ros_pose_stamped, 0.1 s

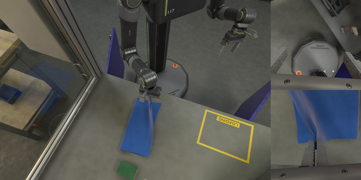R 375 -271 775, 10 2 -99, -66 -74 -8, 4. L 304 236 853, 19 -26 -95, 3 -96 27, 110. Camera 739 -429 1666, -46 9 -88, 37 93 -9
right_pose: {position: {x: 0.3746, y: -0.2714, z: 0.7753}, orientation: {x: -0.933, y: 0.357, z: -0.043, w: 0.026}}
right_gripper: {position: 0.0040}
left_pose: {position: {x: 0.3040, y: 0.2358, z: 0.8532}, orientation: {x: 0.986, y: 0.026, z: 0.092, w: 0.135}}
left_gripper: {position: 0.1100}

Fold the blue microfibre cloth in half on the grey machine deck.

right_pose: {position: {x: 0.3801, y: -0.2564, z: 0.7508}, orientation: {x: -0.934, y: 0.357, z: -0.013, w: 0.007}}
right_gripper: {position: 0.0000}
left_pose: {position: {x: 0.3049, y: 0.2363, z: 0.8527}, orientation: {x: 0.986, y: 0.026, z: 0.092, w: 0.135}}
